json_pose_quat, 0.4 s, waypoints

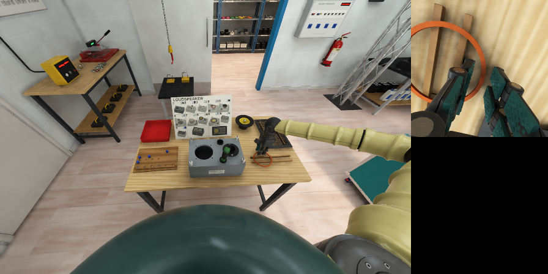R 641 -425 33, -1 -1 -100, 100 -3 -1, 26. Base. Head -5 48. Camera 129 -8 777, 67 -6 -74, -9 -100 0
{"arm": {"position": [0.641, -0.425, 0.033], "rotation": [0.002, -0.717, -0.697, 0.006], "gripper": 0.026}, "base": [0.000, 0.000, 0.000], "head": [-0.087, 0.838]}

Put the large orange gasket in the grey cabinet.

{"arm": {"position": [0.640, -0.426, 0.030], "rotation": [0.001, -0.717, -0.697, 0.006]}, "head": [-0.086, 0.838]}
